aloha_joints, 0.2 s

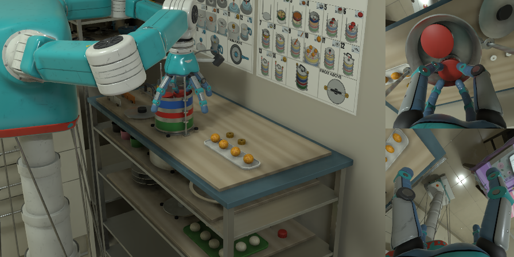R joints 68 83 -50 123 -77 97 33, 366 -333 289, 0 0 -100, -92 -40 0, 126, tips 0 -83 117, 83 0 117, 0 83 117, -83 0 117. L joints 79 44 -77 91 -93 83 -166, 487 164 155, 0 1 -100, -66 75 1, 37, tips 0 26 125, 25 0 126, 0 -24 124, -26 0 125. Torso joints 508. Base. Camera 63 -1543 750, 24 89 -39, 96 -27 -2
[1.379, 0.770, -1.337, 1.596, -1.618, 1.454, -2.894, 0.29, 0.000, 0.026, 0.125, 0.025, 0.000, 0.126, 0.000, -0.024, 0.124, -0.026, 0.000, 0.125, 1.190, 1.455, -0.873, 2.142, -1.346, 1.694, 0.580, 1.00, 0.000, -0.083, 0.117, 0.083, 0.000, 0.117, 0.000, 0.083, 0.117, -0.083, 0.000, 0.117, 0.508, 0.000, 0.000, 0.000]

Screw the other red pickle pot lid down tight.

[1.379, 0.772, -1.337, 1.599, -1.620, 1.454, -2.894, 0.22, 0.000, 0.022, 0.124, 0.021, 0.000, 0.124, 0.000, -0.021, 0.123, -0.021, 0.000, 0.124, 1.189, 1.456, -0.874, 2.143, -1.347, 1.693, 0.580, 1.00, 0.000, -0.083, 0.117, 0.083, 0.000, 0.117, 0.000, 0.083, 0.117, -0.083, 0.000, 0.117, 0.508, 0.000, 0.000, 0.000]
